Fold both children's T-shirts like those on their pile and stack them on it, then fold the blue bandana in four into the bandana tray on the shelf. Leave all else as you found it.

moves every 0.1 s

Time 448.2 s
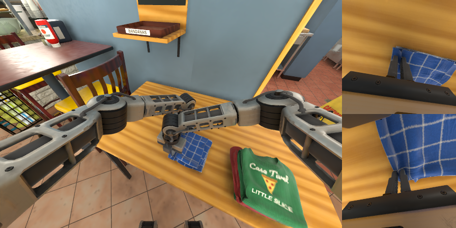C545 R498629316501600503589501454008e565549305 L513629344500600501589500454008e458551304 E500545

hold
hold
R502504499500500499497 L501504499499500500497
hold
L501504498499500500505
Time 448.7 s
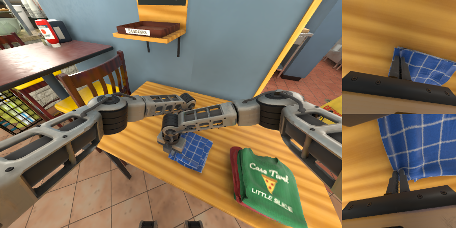C545 R498628316501600503589501454005e565548305 L514629344500600500589500454002e458551304 E500545

hold
L501504499500500500495
R503504499499500499490
hold
hold
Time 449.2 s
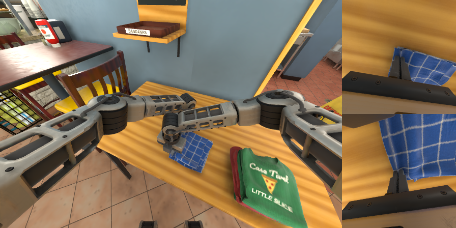C545 R498628316501600503589501454002e565548305 L514629344500600501589500454002e458551304 E500545

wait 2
R502505499500500499514 L500504499499501500515
R501505500500500499510 L499503499499501500511
R499503500 L498503500
R498501501500500500503 L498503500499500500504
R498501501 L497503501
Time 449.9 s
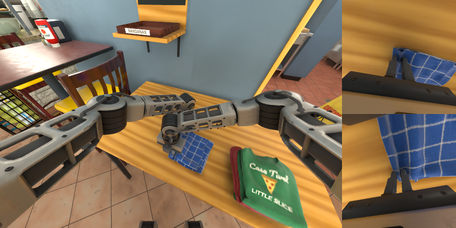C545 R498629316501600503589500454019e564549305 L513629344500600500588500453015e458551304 E500545

R498501501499500500507 L496502501500499501510
R498501502 L496502501
R498500502500500500506 L497502501500500500506
R498500502 L496502501
R498500501500500500506 L497502500500500501507
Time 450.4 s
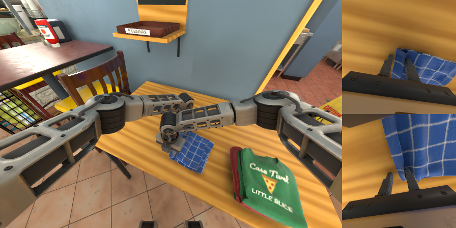C545 R497629316502600503589500454032e563549305 L512629344501600500589500454031e456551304 E500545

R498500501 L497501501500500501500
R498500501 L497501501
R498499502 L497500501
R498497502 L497498501
R498493501 L498494501
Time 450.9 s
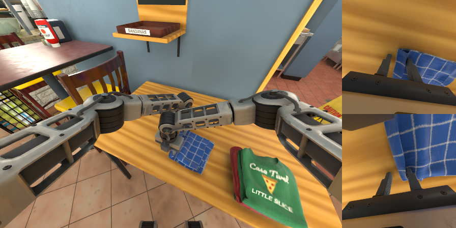C545 R496628317502600502589500454038e562548305 L511628345500600500589500454038e456550304 E500545

R498489500501500500505 L498490501500500500505
R498486501 L498486501
R499486501500500500497 L498486502500500500497
R499492500 L500491501
hold
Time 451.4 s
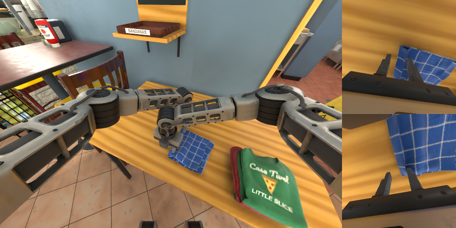C545 R495622317502600503589500454040e563545306 L510622345500600500589500453040e453547306 E500545

R500500500
hold
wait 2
R501501499500500500490 L500500499499499500489
R503501498499500499479 L501501499499499499478
R504502498499499499500 L502502498
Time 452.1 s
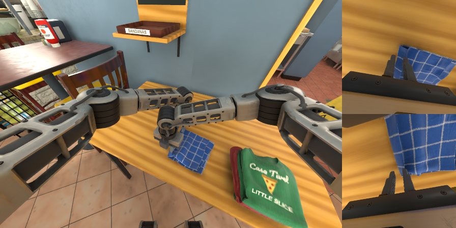C545 R496622317502600502589499454019e563545306 L510622345500600499589499454018e453547306 E500545

R504503498500499499490 L502502498500499499491
R503503498500499499500 L501503499500499499500
R502504499499499499500 L501503500499499499500
R500505500 L500505500
R500507500 L500507500
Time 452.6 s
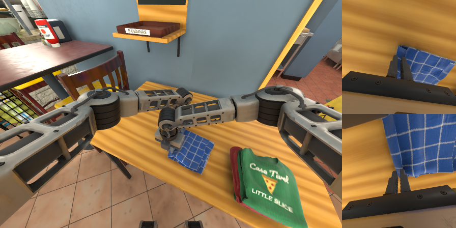C545 R497624316503600501590497456008e563546306 L511624345502600499590498456009e454548305 E500545

R500509500 L500510500
R500510500 L500510500
R500508500 L500509500
R500506500500500500507 L500507500501500500506
R501503500 L501504499
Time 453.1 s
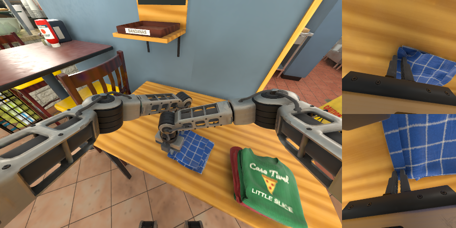C545 R497628316504600501590497456014e562548305 L511629344502600499590498456015e455551304 E500545

R502501499500500500507 L502501499500500500507
R503501499 L503501499
R504500498500500500507 L504501498500500500506
R505500497 L504501497
R505500498500500500507 L505501497500500500508
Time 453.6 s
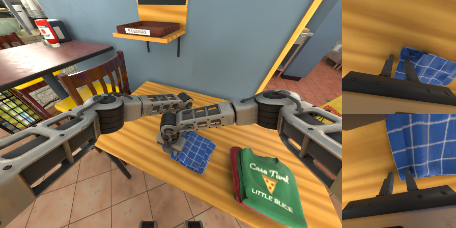C545 R499628315504600501590497456028e564548305 L512629344502600499590498456028e456551304 E500545

R504500498 L505501497
R504500498500500500508 L505501497499500500507
R504500498 L505501498
R505500498500500500507 L505501498500500500508
R504501498
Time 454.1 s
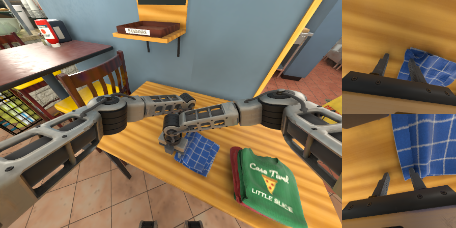C545 R501628314504600501590497456050e566548305 L515629343502600499590497456050e458551304 E500545

R503501499500500500497 L502501499500500500497
R501499500 L501500500
R499497500500500500496 L500498500500500500497
R497495501 L498495501
R497494501 L497493502500500500497
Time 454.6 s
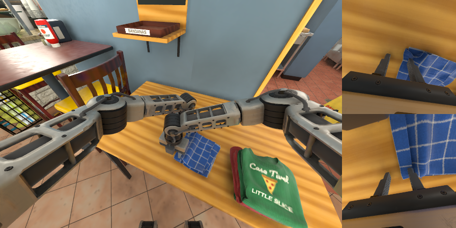C545 R501627314504600501590497456045e566547305 L515628342502600499590497456045e457551304 E500545

R496492502 L496491502
R495492502 L496491502
R496495502 L497494502
R499498501500500500503
hold
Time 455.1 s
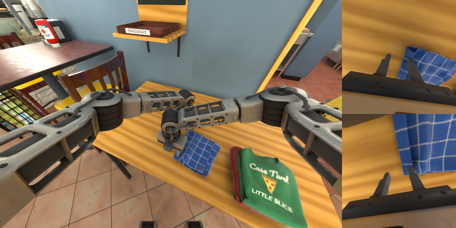C545 R500624315504600501590497456048e565546306 L514624343502600499590497456042e455549305 E500545

R500500500500500500494
hold
hold
hold
R503498499 L503498498
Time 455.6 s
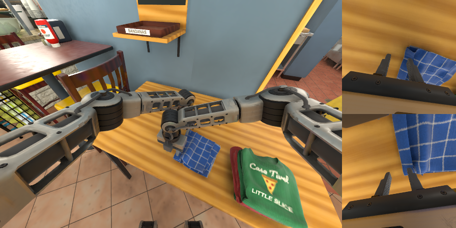C545 R500624314504600501590497456042e565546306 L514624343502600499590497456042e455549305 E500545

R506496497 L507497497501500501504
R508495497500501500500 L509496496
R508496497500501500505 L509497496500501501500
R507498497 L508498497500501501500
R506500497500501500500 L507500498501501501500
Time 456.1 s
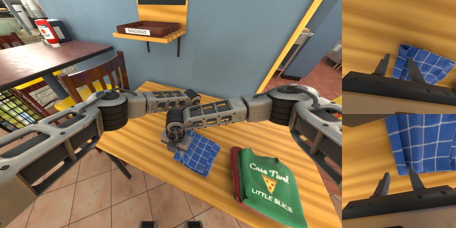C545 R504622313504600502589498455047e569545305 L518623341501600500589499455046e459548304 E500545

R505504498 L504504498
R504508498 L503508498500500501503
R503510499 L502511498
R502511499500500500503 L502511499500500500495
R502510499500500500503 L501509499
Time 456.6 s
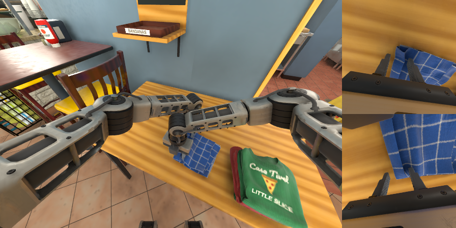C545 R505627312504600501589498454050e571547304 L519627341500600500589500454044e462550303 E500545

R501508500500500500495 L501507499
R501506500 L501506500
R501505499 L501505500
R501503500
hold
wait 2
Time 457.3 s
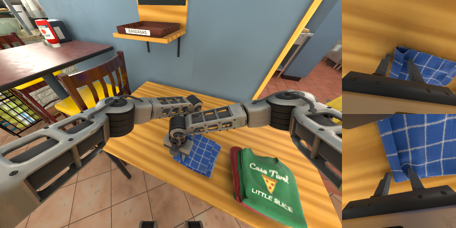C545 R506629312504600502589497454044e571548304 L520629341500600500589500454043e463551302 E500545

hold
R502503499500500500495 L501504499500500501496
R503503499500500500491 L502504499500500501492
R503503499 L501504499
R502502499500500500493 L501504499500500501493
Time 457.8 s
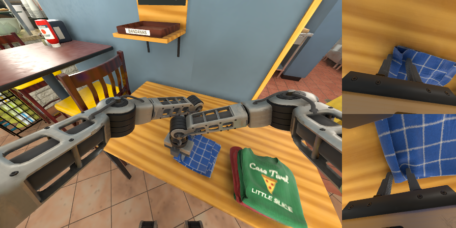C545 R507629312504600501589497454029e571548304 L521629340501600500589500454029e464551302 E500545

R503502499 L502504499
R502502499500500500497 L501504499500500501497
R502502499 L502504498
R502502499500500500494 L502504498500500500495
R503502499
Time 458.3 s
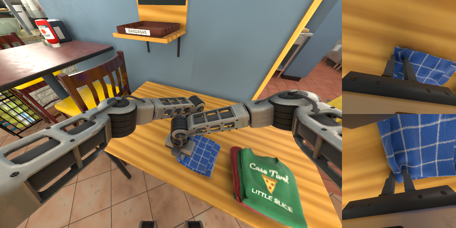C545 R508629311504600502589497454020e572548304 L522629340500600501589500454021e464551302 E500545

R503502499 L502505499
R502502499
hold
hold
R501502499500500500497 L501505498499500500495
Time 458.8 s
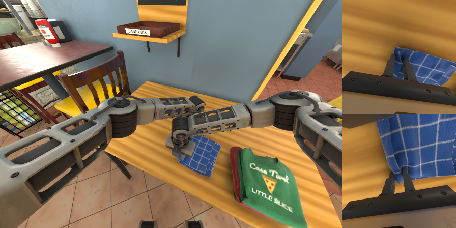C545 R508629311504600502589497454019e573548304 L522629340500600501589500454020e465551302 E500545

R502502499500500500490 L502505498499500500490
R503502499 L502505498
R503502499499500500496 L503505497500500500496
R503502499
R502503499500500500494 L502505498499500500497
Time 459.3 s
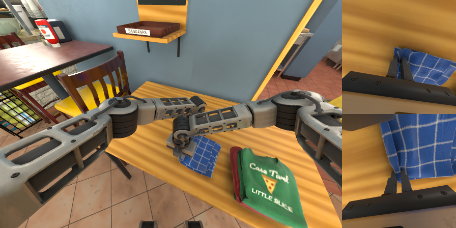C545 R509628311504600502589497454010e574547304 L523629339500600501589500454007e465551302 E500545

R502503498 L503505498
R502503498499500500495 L504505498
R503503498499500500495 L503505498
hold
L502505499
R501503498
hold
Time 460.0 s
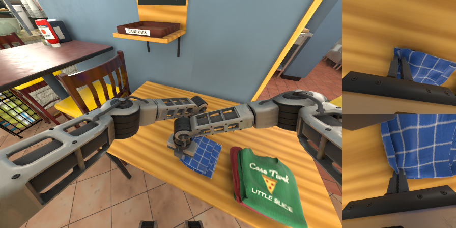C545 R510628311504600502589498454003e574547303 L524629339500600500589500454007e467551301 E500545

R501503498499500500490
L502504499
R501499498 L502501499
R502495498 L502496500
R501490499 L502490501
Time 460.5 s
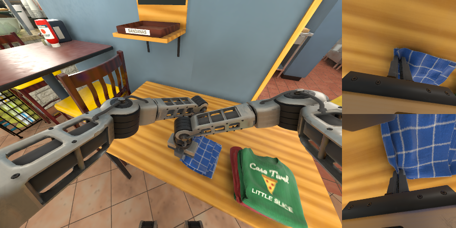C545 R510627310504600502589497454003e575547303 L524628338500600500589500454006e466551301 E500545

R501486499 L502486500
R501484499 L502484500500500500495
R501484499 L501484500
R501484498 L502484499
R501485499 L501485499
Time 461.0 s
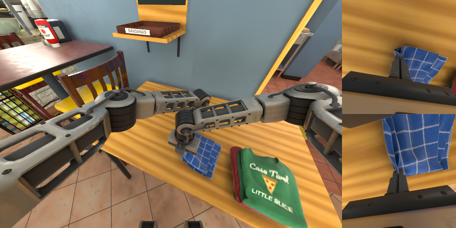C545 R511619310504600502589497454003e577542303 L525620338500600500589500454002e465546303 E500545

R501487499 L501487499
R501490499 L501490500
R501494499 L501494500
hold
hold
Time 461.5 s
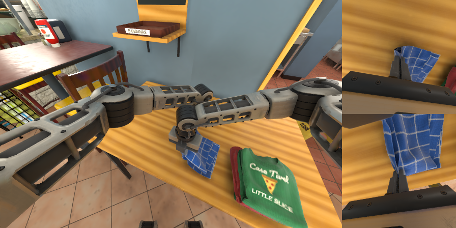C545 R511615309504600502589497454003e578540303 L526615337500600500589500454002e464544304 E500545

hold
R499500500501500499500 L500501500500500500514
R499499500503500499500 L500500500500500500508
R500499500504500498500
R500499500504500498500 L500500500500500500507
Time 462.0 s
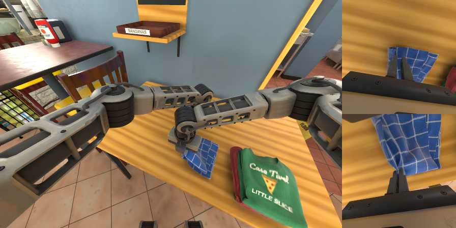C545 R511614309506600506589497454003e577539304 L526615337500600500589500454010e464544304 E500545

R500499500504500497500 L500500500
R500499501504500497500 L500499500500500500505
R500499501505500497500 L500497500499500498500
R500498500505500497500 L500495500497500496504
R500498500505500496500 L498489501496500494500
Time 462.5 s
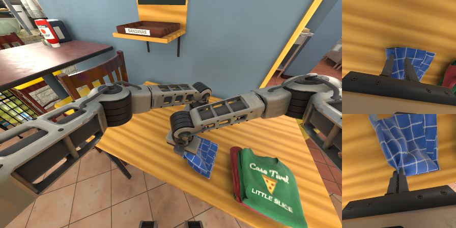C545 R511613309512598514589496454003e574538305 L526613338504600497589495454026e463544304 E500545

R500498499505500495500 L497484502495500492504
R500497499504500495500 L495483503494500491500
R500497500504500496500 L493486502493500491505
R500498501504500496500 L491492502492500490500
R500499500504500496500 L490497501492500488506
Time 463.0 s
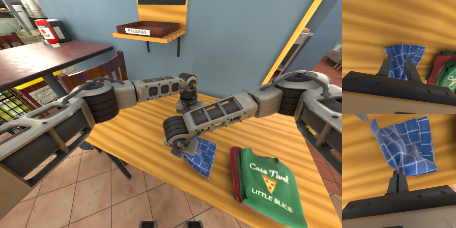C545 R511612309520596522588493453003e569537306 L522606339521597485586474456041e453543307 E500545

R500499500503500496500 L487499500492500487500
R500498500503500497500 L484499499491500486506
R500498500503500497500 L483499499491500486500
R500498500503500497500 L483500499492500487503
R500499501503500497500 L485500498492500488500
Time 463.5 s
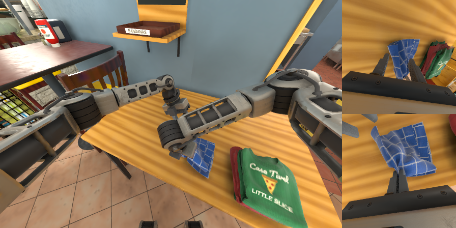C545 R511611309525593527588490453003e564536307 L514606338544585471576447462050e438550306 E500545

R500499501503500497500 L486501497493500489500
R500499500502500498500 L488501497494500490500
R500498500501500498500 L490502497494500490500
R500499499501500498500 L492503497494500491500
R500499499502500498500 L492503496495500492500
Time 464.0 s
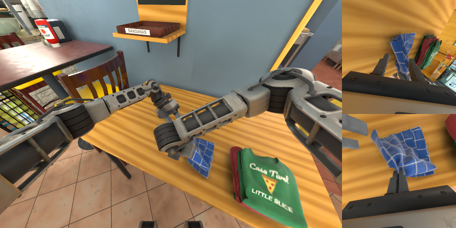C545 R511611309529591531587488452003e561536308 L508607337559571462565430469050e431556303 E500545

R500499499502500498500 L493503497496500493500
R500499500501500498500 L494504496496500493500
R500499500501500498500 L496503497496500494500
R500499500 L497503497497500495500
L499501498498500497500
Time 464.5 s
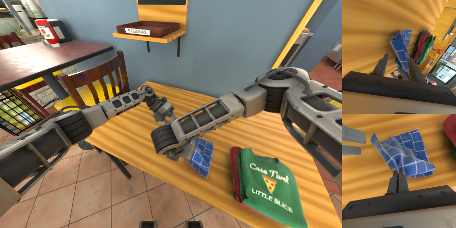C545 R511610309531589533587487452003e559536308 L505608335566562457557422474050e428561300 E500545

hold
hold
hold
hold
L499500497498496500503
L498500493497493500497
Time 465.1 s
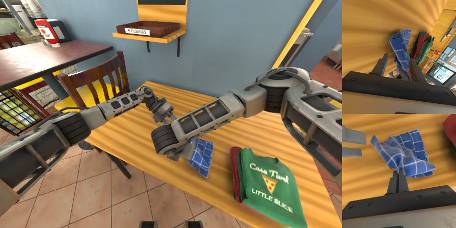C545 R511610309531589532587487452003e559536308 L505608334568561459558421478053e427562300 E500545

R500500500500500499500 L497500490495491501500
L497499489494490501500
L497500489494489501500
L497500489494488501496
L497500489493487501500
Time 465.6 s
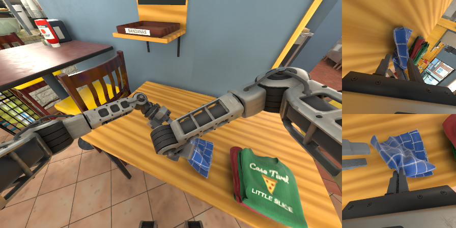C545 R511610309532589532587486452003e559536308 L504608328574558467562421499043e416564295 E500545

L498499491492486501500
L500499493492485501500
L501500494492485501496
L503501496493488501500
L504502498495491501500
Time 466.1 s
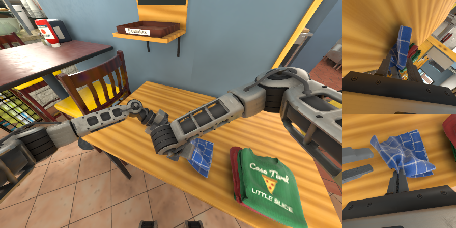C545 R511610309532589532587486452003e559536308 L504608325580556478560424525039e407566290 E500545

L507505499
L509507498499499500497
L510507498
L509507498500500500494
L508507498
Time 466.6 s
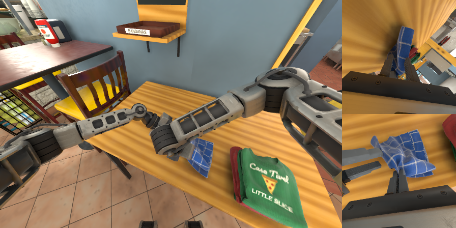C545 R511610309532589532587486452003e559536308 L509611324580556480560425528030e410567290 E500545

L508506498500500500495
L508505498
L507505499500500500496
L506505499
L505504498501500500496
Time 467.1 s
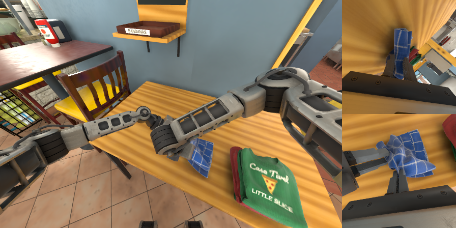C545 R511610309532589532587486452003e559536308 L513614323580556480560425528017e413569290 E500545

L504503498
L503503499500500500500
L502502500
hold
hold
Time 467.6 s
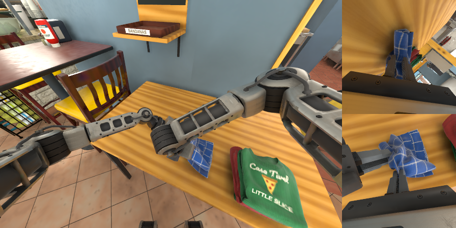C545 R511610309532589532587486452003e559536308 L514615323580556480560425528017e414570290 E500545

L500499500500500500504
hold
L498498500
L494494500
L491489501500500500505
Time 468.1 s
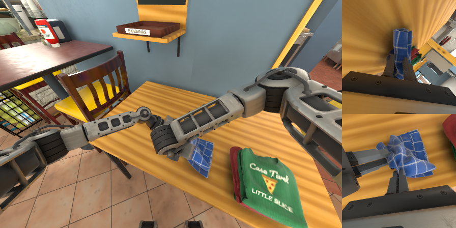C545 R511610309532589532587486452003e559536308 L512613323580556480560425528026e413569290 E500545

L489487502
L488487502500500500505
L487488503
L487489504500500500505
L487490505
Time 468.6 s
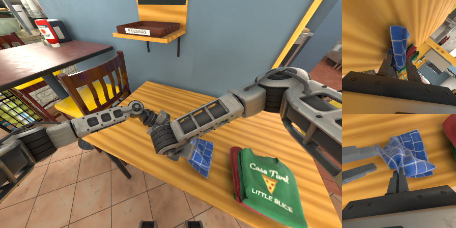C545 R511610309532589532587486452003e559536308 L505607324580556480560425528036e407565290 E500545

R499501500499500501500 L486493506499501503506
R497502500497500501500 L485496508499501508500
R495503501495501501500 L485499511498501512506
R493505502495501501500 L486500514498501513500
R492507503495500501500 L487500515498501514506
